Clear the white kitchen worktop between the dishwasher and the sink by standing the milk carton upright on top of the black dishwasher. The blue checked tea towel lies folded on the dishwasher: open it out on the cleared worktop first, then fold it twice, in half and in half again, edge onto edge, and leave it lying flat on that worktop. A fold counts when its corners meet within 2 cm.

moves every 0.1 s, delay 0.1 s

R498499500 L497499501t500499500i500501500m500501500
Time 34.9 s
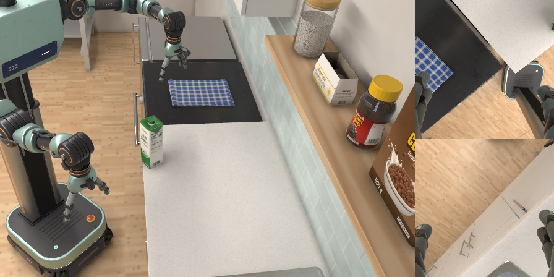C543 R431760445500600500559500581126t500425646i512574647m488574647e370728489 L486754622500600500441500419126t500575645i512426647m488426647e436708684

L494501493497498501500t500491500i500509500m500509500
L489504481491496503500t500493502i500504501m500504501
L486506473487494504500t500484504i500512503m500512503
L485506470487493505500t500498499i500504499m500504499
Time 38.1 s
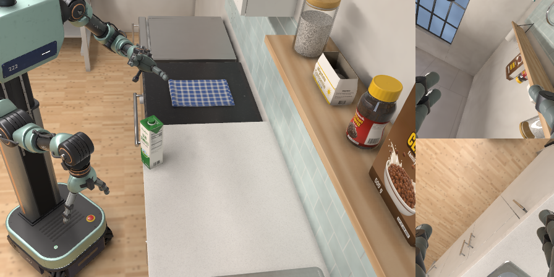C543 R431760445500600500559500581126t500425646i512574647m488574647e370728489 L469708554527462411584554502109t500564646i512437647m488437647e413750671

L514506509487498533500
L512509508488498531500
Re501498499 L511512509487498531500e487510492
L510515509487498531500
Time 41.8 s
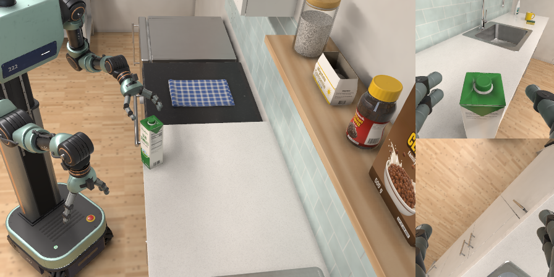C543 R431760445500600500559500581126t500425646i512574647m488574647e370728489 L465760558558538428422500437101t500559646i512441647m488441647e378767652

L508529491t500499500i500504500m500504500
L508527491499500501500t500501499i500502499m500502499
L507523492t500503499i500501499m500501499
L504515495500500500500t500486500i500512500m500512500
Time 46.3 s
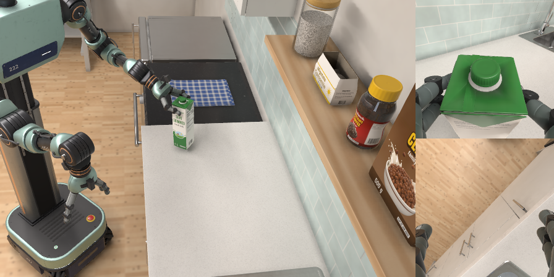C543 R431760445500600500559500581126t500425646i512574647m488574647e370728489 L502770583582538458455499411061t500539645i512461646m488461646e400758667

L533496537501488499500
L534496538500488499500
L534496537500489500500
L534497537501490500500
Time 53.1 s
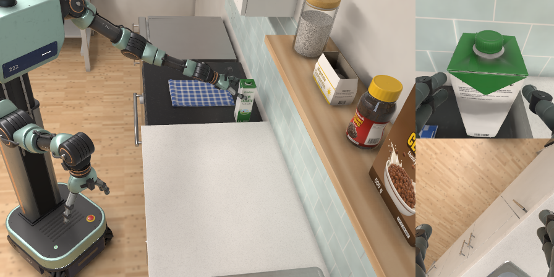C543 R431760445500600500559500581126t500425646i512574647m488574647e370728489 L567793650588545513514500401092t500555645i512446646m488446647e440743649

L465496500503501503500i500512500
L466501506508502507500t500492500i500512500m500512500
L467507512512504511500t500497500i500512500m500512500
L469513518516507514500t500497500i500505500m500510500
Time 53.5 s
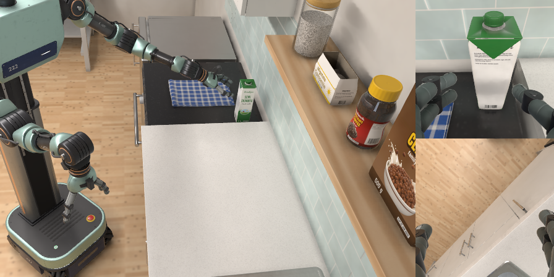C543 R431760445500600500559500581126t500425646i512574647m488574647e370728489 L552793652585551515511510401066t500542645i512460646m488459647e428746663

L471516522519509518500t500495500i500505500m500505500
L470516523520510520500i500504500m500504500
L469515521519512521500t500495500m500502500
L468514518517513521500t500495500
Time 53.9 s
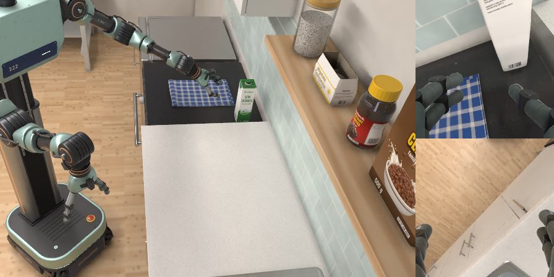C543 R431760445500600500559500581126t500425646i512574647m488574647e370728489 L539801661571567521491538408054t500538645i512466647m488467647e425741673

L467511515516515521500t500497500i500502500m500503500
L467509513515517521500t500490498i500508498m500508498
L467507511514518522500t500497500i500503500m500503500
L466504509513518521500t500500501i500499500m500498500
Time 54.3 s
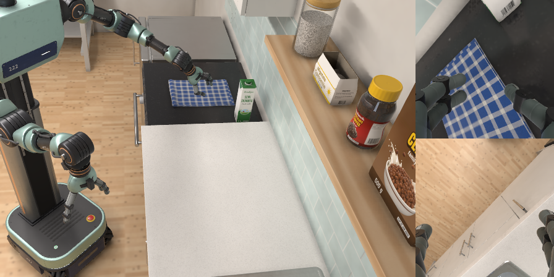C543 R431760445500600500559500581126t500425646i512574647m488574647e370728489 L525807668553581524456551426042t500531645i512471646m488472646e423735681

L465502508512519521500i500496501
L464502507510519522500
L463503505508519523500t500501500
L462504504506520523500
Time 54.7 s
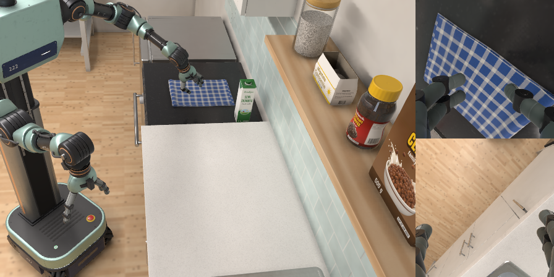C543 R431760445500600500559500581126t500425646i512574647m488574647e370728489 L509809671532591527423542452047t500533646i512469646m488469646e423727686

L462505504504519523500
L464505503502516522500
L469504502500513519500
L477503501500509513500
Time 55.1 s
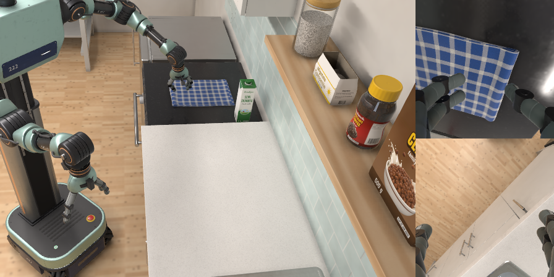C543 R431760445500600500559500581126t500425646i512574647m488574647e370728489 L493812673508596527404514477048t500533646i512468647m488468646e423723689

L485501501500506509500
L492500500
L496499500
hold
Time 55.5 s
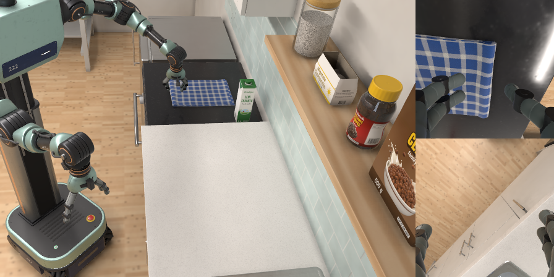C543 R431760445500600500559500581126t500425646i512574647m488574647e370728489 L488814673499596526401503485048t500533646i512468647m488468646e423723689

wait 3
L499499500
hold
L499499500
hold
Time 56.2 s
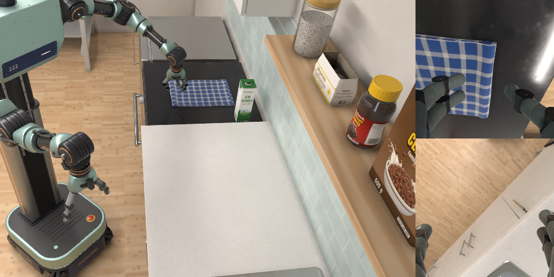C543 R431760445500600500559500581126t500425646i512574647m488574647e370728489 L488814673499596526401503485048t500533646i512468647m488468646e422724689

hold
hold
L499504500
L499511500
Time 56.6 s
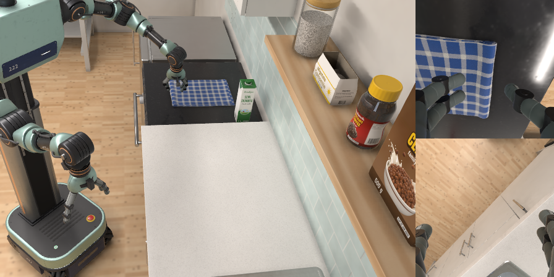C543 R431760445500600500559500581126t500425646i512574647m488574647e370728489 L488814673499596526401503485048t500533646i512468647m488468646e422724688

L499518500
L499523499
L498525498
L498523499
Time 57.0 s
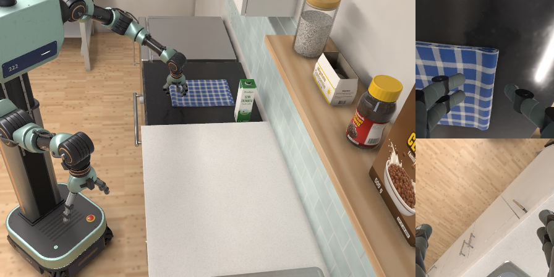C543 R431760445500600500559500581126t500425646i512574647m488574647e370728489 L488823673499597526401503484048t500533646i512468647m488468646e420734684

L499517499
L499511499
L498507500
L498504501
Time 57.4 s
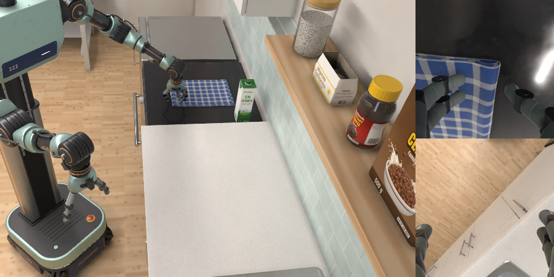C543 R431760445500600500559500581126t500425646i512574647m488574647e370728489 L488831673499596526401503485048t500533646i512468647m488468646e419741678

hold
L499499499
hold
hold
L499500500
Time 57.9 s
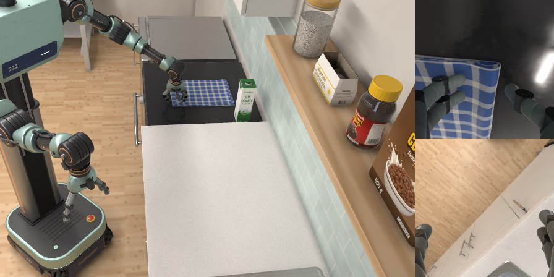C543 R431760445500600500559500581126t500425646i512574647m488574647e370728489 L488832673499596526401503485048t500533646i512468647m488468646e418742677

L499502500
Li500499500
L498501500
hold
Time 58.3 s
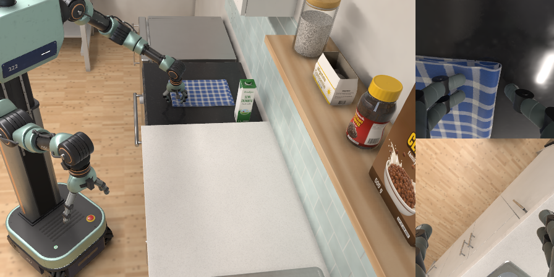C543 R431760445500600500559500581126t500425646i512574647m488574647e370728489 L488832673499596526401504485048t500533646i512469646m488468646e418743676

L498500500
Lt500495500i500503501m500504500
Li500504501m500505500
L498501500t500494500
L498501500500500500500t500494500i500505500m500505500
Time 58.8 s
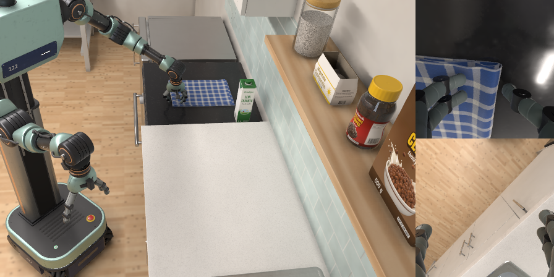C543 R431760445500600500559500581126t500425646i512574647m488574647e370728489 L488832673500596526401504485042t500529646i512470647m488472646e418743677

L497501500t500494500i500505500m500505500
L497501500500500500500t500494500i500505500
Lt500494500i500505500m500505500
L497501501500501499500t500494500i500505500m500505500
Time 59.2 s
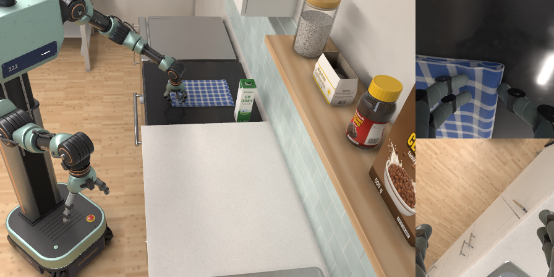C543 R431760445500600500559500581126t500425646i512574647m488574647e370728489 L488832673501596526401505485031t500522646i512472646m488477646e418743677

Lt500494500i500505500
L497501501500500499500t500494500i500505500m500505500
L497501500t500494500i500499500m500505500
L497501500501500499500t500494499i500499500
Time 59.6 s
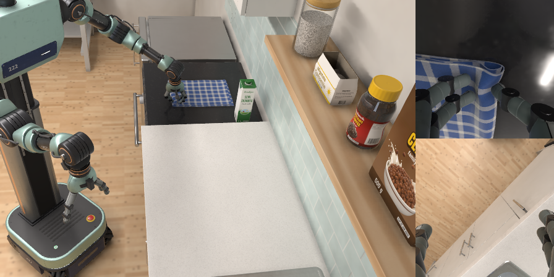C543 R431760445500600500559500581126t500425646i512574647m488574647e370728489 L488833673503596526401507485020t500516646i512475646m488482646e417742678

L497501500501500499500t500494499m500505500
L498501500500500499500t500494499m500505500
L498501501500500499500t500495500m500505500
L498501501500500499500t500495500m500506500
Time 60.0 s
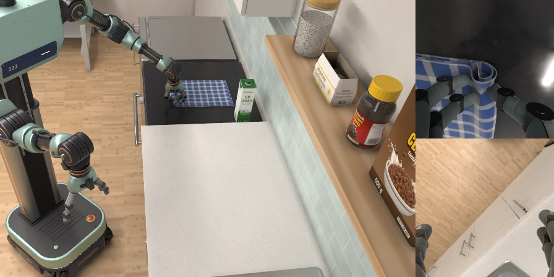C543 R431760445500600500559500581126t500425646i512574647m488574647e370728489 L488833673505596527402509485014t500510646i512474646m488486647e417742679

Lt500495500m500506500
Lt500494499m500507499
L498500500500500499500t500494499i500499500m500508499
L498499500t500494499m500508498
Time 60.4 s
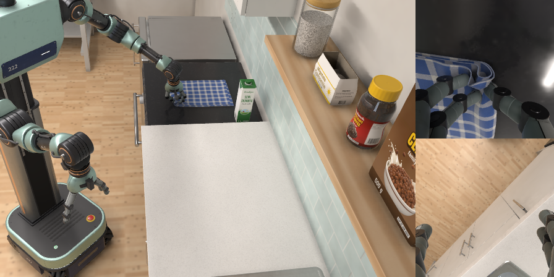C543 R431760445500600500559500581126t500425646i512574647m488574647e370728489 L488833673506596527402510485009t500507646i512474646m488489648e416742679

L498498500t500498499m500504498
Lt500487493i500510498m500513494
Lt500476485i500519494m500521489
Lt500469478i500525491m500527485
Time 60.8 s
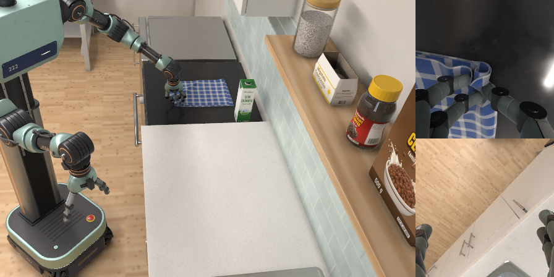C543 R431760445500600500559500581126t500425646i512574647m488574647e370728489 L488832673507596527402511485003t500504645i512477645m488491647e416741680

Lt500470479i500519493
L499499500m500528485
Li500513495
hold
L499498500
L498495499
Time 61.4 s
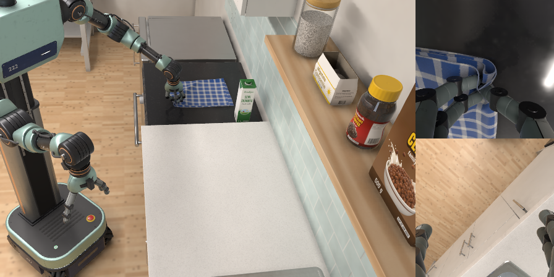C543 R431760445500600500559500581126t500425646i512574647m488574647e370728489 L488832673507596527402511485000t500503645i512486643m488491647e416741680

L498492500
L499488501
L499484500
L498481499
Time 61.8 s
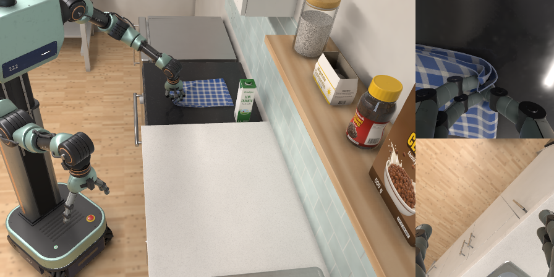C543 R431760445500600500559500581126t500425646i512574647m488574647e370728489 L488830673507596527402511485000t500503645i512487643m488490647e416739682

L498481500
L499484500
L499487500
L499490500
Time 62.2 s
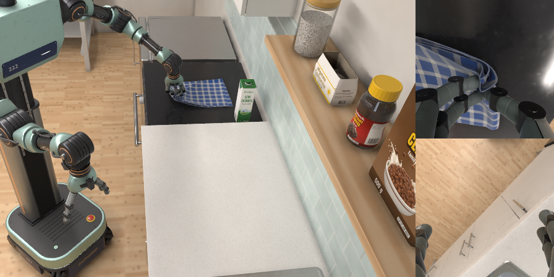C543 R431760445500600500559500581126t500425646i512574647m488574647e370728489 L488822673507596527402511486000t500503645i512488643m488490647e418732686

L499494500500500501500
L498497500
hold
hold
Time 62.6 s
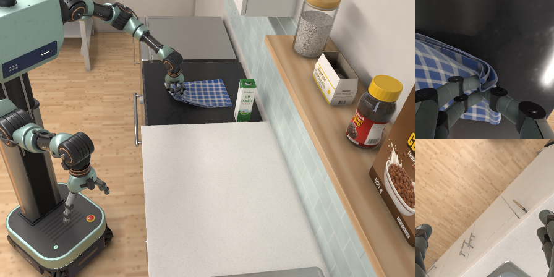C543 R431760445500600500559500581126t500425646i512574647m488574647e370728489 L488820673506596527402510485000t500503645i512488643m488490647e419729687

hold
L498496495499499500500
L498494489
L497490482498498501500
L496487474496496502500
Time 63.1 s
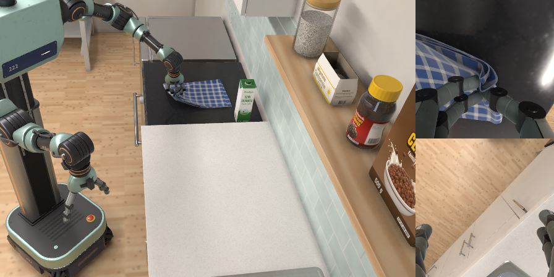C543 R431760445500600500559500581126t500425646i512574647m488574647e370728489 L488819670505596526402509484000t500503645i512488643m488490647e419729687

L496484467495496502500
L495484462494495503500
L497484460493495503500
L499484460493494502500
